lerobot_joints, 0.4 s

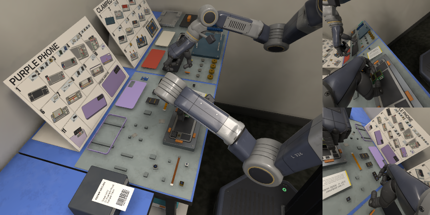R joints 57 44 -66 91 53 -71 -18, 531 -227 68, -1 0 -100, 84 55 0, 26, tips 16 18 106, 17 75 107, 6 44 75, -10 40 66, -21 39 60. L joints -19 29 4 80 34 -96 -67, 457 -22 36, 0 0 -100, 1 100 0, 15, tips 18 -26 107, 17 -67 108, 7 -45 65, -10 -42 57, -22 -41 52. Torso joints 580. Base. Camera 346 537 636, 23 -67 -71, -95 -30 -3
{"right_j1.pos": 57.4, "right_j2.pos": 43.9, "right_j3.pos": -66.4, "right_j4.pos": 90.6, "right_j5.pos": 52.6, "right_j6.pos": -71.3, "right_j7.pos": -17.7, "right_grip.pos": 27, "right_thumb_x.pos": 16.5, "right_thumb_y.pos": 18.2, "right_thumb_z.pos": 106.5, "right_index_x.pos": 16.6, "right_index_y.pos": 75.4, "right_index_z.pos": 107.5, "right_middle_x.pos": 6.2, "right_middle_y.pos": 43.6, "right_middle_z.pos": 74.7, "right_ring_x.pos": -9.9, "right_ring_y.pos": 40.1, "right_ring_z.pos": 66.4, "right_little_x.pos": -20.9, "right_little_y.pos": 39.1, "right_little_z.pos": 59.7, "left_j1.pos": -19.2, "left_j2.pos": 29.4, "left_j3.pos": 3.6, "left_j4.pos": 79.6, "left_j5.pos": 34.0, "left_j6.pos": -96.2, "left_j7.pos": -67.0, "left_grip.pos": 15, "left_thumb_x.pos": 17.6, "left_thumb_y.pos": -26.1, "left_thumb_z.pos": 106.7, "left_index_x.pos": 17.3, "left_index_y.pos": -66.6, "left_index_z.pos": 107.7, "left_middle_x.pos": 6.5, "left_middle_y.pos": -45.0, "left_middle_z.pos": 64.7, "left_ring_x.pos": -9.7, "left_ring_y.pos": -41.6, "left_ring_z.pos": 57.3, "left_little_x.pos": -21.6, "left_little_y.pos": -41.1, "left_little_z.pos": 51.8, "t1.pos": 580.3, "forward.pos": 0.0, "left.pos": 0.0, "turn_left.pos": 0.0}

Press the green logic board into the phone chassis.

{"right_j1.pos": 57.4, "right_j2.pos": 43.9, "right_j3.pos": -66.4, "right_j4.pos": 90.6, "right_j5.pos": 52.6, "right_j6.pos": -71.3, "right_j7.pos": -17.7, "right_grip.pos": 27, "right_thumb_x.pos": 16.2, "right_thumb_y.pos": 18.3, "right_thumb_z.pos": 106.8, "right_index_x.pos": 16.6, "right_index_y.pos": 75.5, "right_index_z.pos": 107.4, "right_middle_x.pos": 6.1, "right_middle_y.pos": 43.6, "right_middle_z.pos": 74.9, "right_ring_x.pos": -10.6, "right_ring_y.pos": 40.0, "right_ring_z.pos": 66.2, "right_little_x.pos": -21.0, "right_little_y.pos": 39.1, "right_little_z.pos": 59.2, "left_j1.pos": -22.8, "left_j2.pos": 26.9, "left_j3.pos": 2.3, "left_j4.pos": 81.0, "left_j5.pos": 33.6, "left_j6.pos": -92.6, "left_j7.pos": -63.7, "left_grip.pos": 0, "left_thumb_x.pos": 17.4, "left_thumb_y.pos": -29.2, "left_thumb_z.pos": 105.1, "left_index_x.pos": 17.8, "left_index_y.pos": -61.7, "left_index_z.pos": 105.8, "left_middle_x.pos": 6.6, "left_middle_y.pos": -44.2, "left_middle_z.pos": 65.3, "left_ring_x.pos": -9.8, "left_ring_y.pos": -41.7, "left_ring_z.pos": 57.2, "left_little_x.pos": -21.0, "left_little_y.pos": -40.2, "left_little_z.pos": 52.4, "t1.pos": 580.3, "forward.pos": 0.1, "left.pos": 0.1, "turn_left.pos": 0.0}
